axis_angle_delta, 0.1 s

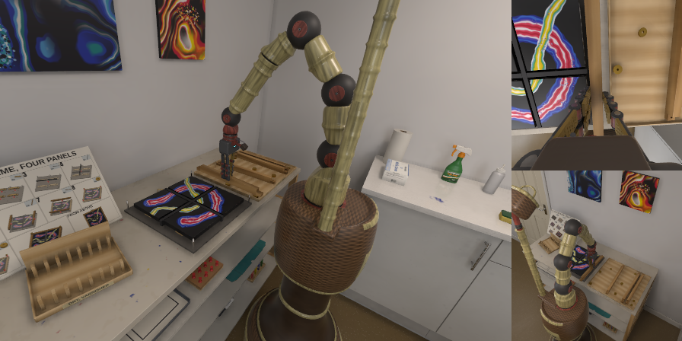R 476 45 974, 1 -2 -100, -3 -100 2, 23. Base. Camera -106 883 1515, 41 -79 -45, -86 -51 10

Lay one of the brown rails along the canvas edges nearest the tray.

position: -1.4 3.5 0.1; rotation: 0.87 0.08 0.48 1.1; gripper: 1.2
base: 0.0 0.0 0.0
